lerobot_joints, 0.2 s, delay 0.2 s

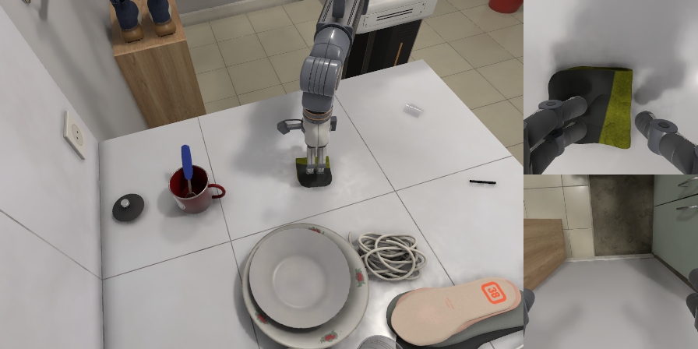R joints -20 106 261 0 -106 -70, 668 46 257, 0 0 -100, 0 100 0, 126, tips 0 -75 146, 12 74 147, -12 74 147. L joints 54 86 137 0 -86 19, 374 617 37, -1 1 -100, -28 -96 -1, 40, tips 0 29 146, 12 -28 146, -12 -28 147. Torso joints 607. Camera 599 1068 696, -12 -56 -82, -96 29 -6
{"right_j1.pos": -19.8, "right_j2.pos": 105.6, "right_j3.pos": 261.3, "right_j4.pos": -0.2, "right_j5.pos": -105.7, "right_j6.pos": -70.2, "right_grip.pos": 100, "right_thumb_x.pos": 0.0, "right_thumb_y.pos": -74.9, "right_thumb_z.pos": 145.6, "right_index_x.pos": 11.5, "right_index_y.pos": 73.6, "right_index_z.pos": 146.7, "right_middle_x.pos": -11.5, "right_middle_y.pos": 73.6, "right_middle_z.pos": 146.7, "left_j1.pos": 54.1, "left_j2.pos": 85.9, "left_j3.pos": 136.7, "left_j4.pos": -0.4, "left_j5.pos": -86.0, "left_j6.pos": 19.4, "left_grip.pos": 32, "left_thumb_x.pos": 0.0, "left_thumb_y.pos": 29.4, "left_thumb_z.pos": 145.7, "left_index_x.pos": 11.5, "left_index_y.pos": -28.0, "left_index_z.pos": 146.3, "left_middle_x.pos": -11.5, "left_middle_y.pos": -28.4, "left_middle_z.pos": 146.5, "t1.pos": 607.0}

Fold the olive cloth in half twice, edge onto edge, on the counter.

{"right_j1.pos": -19.8, "right_j2.pos": 105.6, "right_j3.pos": 261.3, "right_j4.pos": -0.2, "right_j5.pos": -105.7, "right_j6.pos": -70.2, "right_grip.pos": 100, "right_thumb_x.pos": 0.0, "right_thumb_y.pos": -74.9, "right_thumb_z.pos": 145.6, "right_index_x.pos": 11.5, "right_index_y.pos": 73.6, "right_index_z.pos": 146.8, "right_middle_x.pos": -11.5, "right_middle_y.pos": 73.6, "right_middle_z.pos": 146.8, "left_j1.pos": 54.3, "left_j2.pos": 89.2, "left_j3.pos": 135.4, "left_j4.pos": -0.1, "left_j5.pos": -89.1, "left_j6.pos": -4.7, "left_grip.pos": 32, "left_thumb_x.pos": 0.0, "left_thumb_y.pos": 29.5, "left_thumb_z.pos": 145.7, "left_index_x.pos": 11.5, "left_index_y.pos": -28.1, "left_index_z.pos": 146.2, "left_middle_x.pos": -11.5, "left_middle_y.pos": -29.1, "left_middle_z.pos": 146.3, "t1.pos": 607.0}
